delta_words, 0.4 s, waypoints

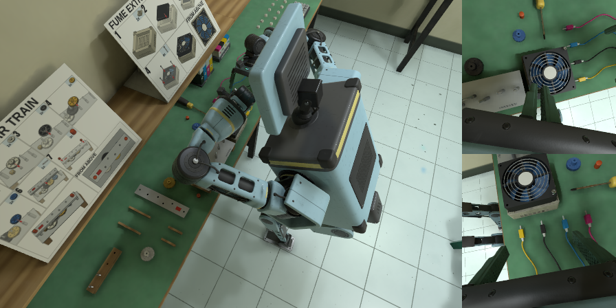R 55 988 877, -23 86 -45, -90 -1 44, 110. L -5 933 681, -23 93 30, 78 0 62, 8. Base. Camera 1892, 0 88 48, 100 0 0

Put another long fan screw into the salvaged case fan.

R right 0 L right 44 down 16 away 52 cw 1 close 8 B500500500
